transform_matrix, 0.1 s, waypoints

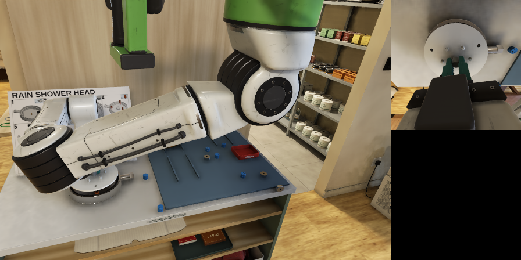R 745 266 927, 0 0 -100, 7 -100 0, 17. Base. Camera -5 287 1463, 78 -41 -47, -43 -90 7
matrix: 0.997 0.073 0.003 0.745 0.073 -0.997 0.004 0.266 0.004 -0.004 -1.000 0.927; gripper: 0.017
base: 0.000 0.000 0.000

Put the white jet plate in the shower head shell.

matrix: 0.997 0.074 0.003 0.745 0.074 -0.997 0.005 0.266 0.003 -0.004 -1.000 0.917; gripper: 0.009
base: -0.001 0.000 0.000
